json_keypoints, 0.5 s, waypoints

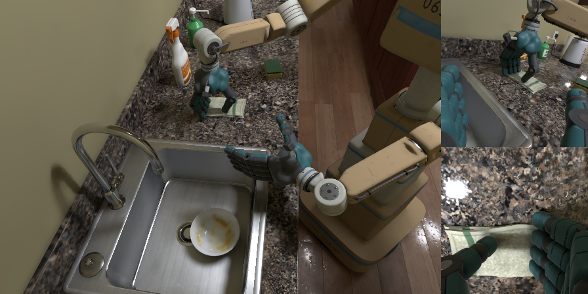R 564 -461 901, 1 -1 -100, 71 -71 1, 52, tips 0 -40 180, 43 37 184, 14 37 184, -14 37 184, -43 37 184. L 594 -167 989, 0 -99 -11, -97 -2 23, 156, tips 0 97 180, 43 -93 183, 14 -93 183, -14 -93 183, -43 -93 183. Camera 974 258 1650, -32 -56 -77, -81 58 -8
{"right": {"points": [563.2, -459.6, 1021.1, 538.9, -435.4, 900.6, 589.4, -486.1, 901.5], "thumb": [0.0, -40.4, 180.1], "index": [42.7, 37.0, 183.5], "middle": [14.2, 37.0, 183.5], "ring": [-14.2, 37.0, 183.5], "little": [-42.7, 37.0, 183.5]}, "left": {"points": [594.8, -48.1, 1002.1, 508.6, -169.3, 1009.1, 680.3, -165.4, 969.1], "thumb": [0.0, 96.6, 180.2], "index": [42.7, -93.4, 183.4], "middle": [14.2, -93.4, 183.4], "ring": [-14.2, -93.4, 183.4], "little": [-42.7, -93.4, 183.4]}}

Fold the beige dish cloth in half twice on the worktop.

{"right": {"points": [565.3, -462.9, 1017.5, 549.1, -447.0, 897.2, 582.9, -480.9, 897.7], "thumb": [0.0, -21.7, 176.0], "index": [42.7, 28.8, 181.9], "middle": [14.2, 28.8, 181.9], "ring": [-14.2, 28.8, 181.9], "little": [-42.7, 28.8, 181.9]}, "left": {"points": [595.4, -48.3, 1001.9, 509.1, -169.5, 1008.8, 680.8, -165.7, 968.8]}}
